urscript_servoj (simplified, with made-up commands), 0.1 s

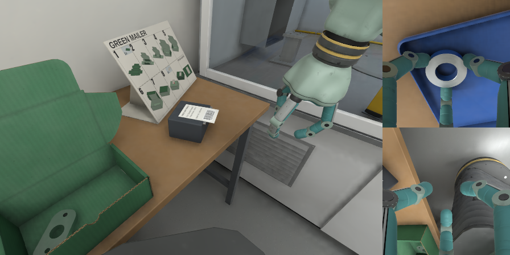R joints 117 57 -76 123 -112 132 28, 368 -253 168, 16 6 -99, -98 9 -15, 44, tips 0 -30 146, 26 15 147, -26 15 146. L joints 130 82 -122 40 -134 122 -32, 291 787 19, 0 0 -100, 59 81 0, 48, tips 0 32 146, 28 -16 145, -28 -16 145. Torso joints 174. Base. Camera 109 -12 402, 77 -13 -62, -17 -99 0
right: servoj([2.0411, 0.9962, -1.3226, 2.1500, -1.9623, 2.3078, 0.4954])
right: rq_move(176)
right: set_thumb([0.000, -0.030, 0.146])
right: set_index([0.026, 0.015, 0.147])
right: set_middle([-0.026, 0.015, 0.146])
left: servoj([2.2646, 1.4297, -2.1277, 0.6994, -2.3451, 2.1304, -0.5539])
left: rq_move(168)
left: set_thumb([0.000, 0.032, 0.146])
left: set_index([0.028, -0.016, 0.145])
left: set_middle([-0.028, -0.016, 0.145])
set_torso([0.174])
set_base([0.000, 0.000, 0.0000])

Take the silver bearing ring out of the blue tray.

right: rq_move(177)
right: set_index([0.026, 0.015, 0.146])
right: set_middle([-0.025, 0.015, 0.146])
left: servoj([2.2843, 1.4248, -2.1312, 0.6959, -2.3667, 2.1516, -0.5679])
left: rq_move(195)
left: set_thumb([0.000, 0.014, 0.139])
left: set_index([0.006, -0.003, 0.135])
left: set_middle([-0.005, -0.003, 0.135])
set_base([0.000, 0.000, 0.0001])
